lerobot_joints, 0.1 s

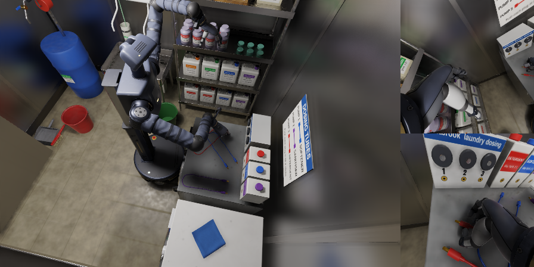R joints 73 20 -111 91 27 -73 146, 587 -54 23, 27 30 -91, 74 -67 0, 20, tips 16 21 106, 17 70 108, 6 43 74, -10 40 66, -22 39 59. L joints -7 127 43 110 113 -75 43, 442 271 524, 0 0 -100, -100 0 0, 96, tips 15 12 123, 21 -106 124, 4 -106 125, -13 -107 122, -28 -104 102. Torso joints 780. Base. Camera 368 -807 1303, 2 49 -87, 100 1 4
{"right_j1.pos": 73.4, "right_j2.pos": 20.0, "right_j3.pos": -110.8, "right_j4.pos": 91.2, "right_j5.pos": 26.5, "right_j6.pos": -73.2, "right_j7.pos": 145.6, "right_grip.pos": 21, "right_thumb_x.pos": 16.2, "right_thumb_y.pos": 21.2, "right_thumb_z.pos": 106.3, "right_index_x.pos": 16.9, "right_index_y.pos": 69.7, "right_index_z.pos": 107.6, "right_middle_x.pos": 6.1, "right_middle_y.pos": 43.4, "right_middle_z.pos": 73.7, "right_ring_x.pos": -9.8, "right_ring_y.pos": 40.3, "right_ring_z.pos": 65.8, "right_little_x.pos": -21.5, "right_little_y.pos": 39.3, "right_little_z.pos": 59.4, "left_j1.pos": -6.6, "left_j2.pos": 127.3, "left_j3.pos": 42.9, "left_j4.pos": 110.4, "left_j5.pos": 112.7, "left_j6.pos": -75.0, "left_j7.pos": 43.5, "left_grip.pos": 100, "left_thumb_x.pos": 15.0, "left_thumb_y.pos": 12.0, "left_thumb_z.pos": 123.1, "left_index_x.pos": 21.1, "left_index_y.pos": -105.6, "left_index_z.pos": 124.2, "left_middle_x.pos": 4.0, "left_middle_y.pos": -106.2, "left_middle_z.pos": 125.3, "left_ring_x.pos": -12.6, "left_ring_y.pos": -106.9, "left_ring_z.pos": 121.5, "left_little_x.pos": -28.2, "left_little_y.pos": -104.4, "left_little_z.pos": 102.2, "t1.pos": 779.7, "forward.pos": 0.0, "left.pos": 0.0, "turn_left.pos": 0.0}

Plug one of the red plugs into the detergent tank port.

{"right_j1.pos": 72.7, "right_j2.pos": 19.7, "right_j3.pos": -110.8, "right_j4.pos": 90.2, "right_j5.pos": 26.1, "right_j6.pos": -72.8, "right_j7.pos": 145.8, "right_grip.pos": 21, "right_thumb_x.pos": 16.2, "right_thumb_y.pos": 22.3, "right_thumb_z.pos": 106.0, "right_index_x.pos": 16.8, "right_index_y.pos": 72.4, "right_index_z.pos": 107.5, "right_middle_x.pos": 6.1, "right_middle_y.pos": 43.4, "right_middle_z.pos": 74.1, "right_ring_x.pos": -10.4, "right_ring_y.pos": 40.5, "right_ring_z.pos": 65.8, "right_little_x.pos": -21.4, "right_little_y.pos": 39.4, "right_little_z.pos": 59.6, "left_j1.pos": -6.5, "left_j2.pos": 127.3, "left_j3.pos": 42.9, "left_j4.pos": 110.4, "left_j5.pos": 112.7, "left_j6.pos": -75.0, "left_j7.pos": 43.5, "left_grip.pos": 100, "left_thumb_x.pos": 15.0, "left_thumb_y.pos": 12.0, "left_thumb_z.pos": 123.1, "left_index_x.pos": 21.1, "left_index_y.pos": -105.6, "left_index_z.pos": 124.2, "left_middle_x.pos": 4.0, "left_middle_y.pos": -106.2, "left_middle_z.pos": 125.3, "left_ring_x.pos": -12.6, "left_ring_y.pos": -106.9, "left_ring_z.pos": 121.5, "left_little_x.pos": -28.2, "left_little_y.pos": -104.4, "left_little_z.pos": 102.2, "t1.pos": 779.7, "forward.pos": 0.0, "left.pos": 0.0, "turn_left.pos": 0.0}
